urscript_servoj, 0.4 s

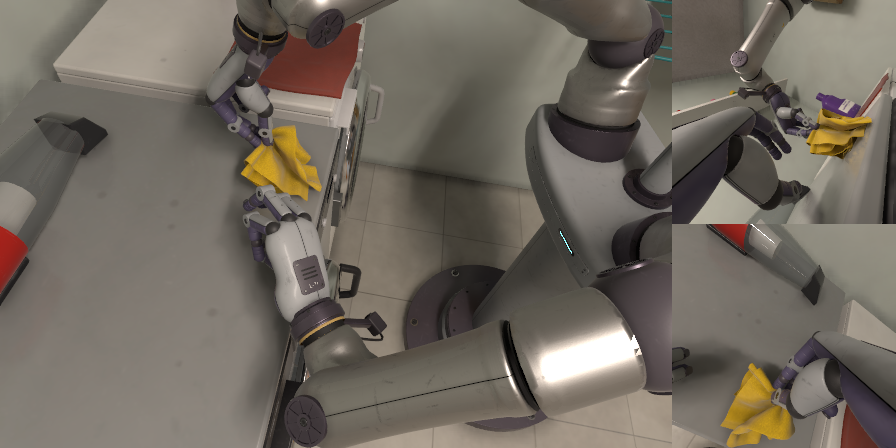R joints -26 63 43 -31 73 51, 654 -36 82, -34 12 -93, 88 -31 -36, 0, tips 18 42 137, 23 57 138, 6 54 136, -11 28 70. L joints 14 57 68 88 75 -153, 655 111 66, 57 -70 -44, 4 56 -83, 40, tips 17 -23 137, 25 -80 138, 6 -80 138, -11 -31 88. Camera 608 453 574, -9 -55 -83, -100 8 5
servoj([-0.4488, 1.0967, 0.7460, -0.5326, 1.2761, 0.8889]) # right
rq_move(255) # right
set_thumb([0.018, 0.042, 0.137]) # right
set_index([0.023, 0.057, 0.138]) # right
set_middle([0.006, 0.054, 0.136]) # right
set_ring([-0.011, 0.028, 0.070]) # right
servoj([0.2517, 1.0023, 1.1858, 1.5436, 1.3129, -2.6782]) # left
rq_move(158) # left
set_thumb([0.017, -0.023, 0.137]) # left
set_index([0.025, -0.080, 0.138]) # left
set_middle([0.006, -0.080, 0.138]) # left
set_ring([-0.011, -0.031, 0.088]) # left

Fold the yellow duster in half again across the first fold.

servoj([-0.5209, 0.8467, 1.1809, -0.5981, 1.0280, 0.9168]) # right
set_thumb([0.022, 0.082, 0.116]) # right
set_index([0.021, 0.035, 0.128]) # right
set_middle([0.005, 0.038, 0.127]) # right
servoj([0.2526, 1.0013, 1.1894, 1.5440, 1.3137, -2.6809]) # left
rq_move(157) # left
set_thumb([0.017, -0.022, 0.136]) # left
set_middle([0.005, -0.080, 0.137]) # left
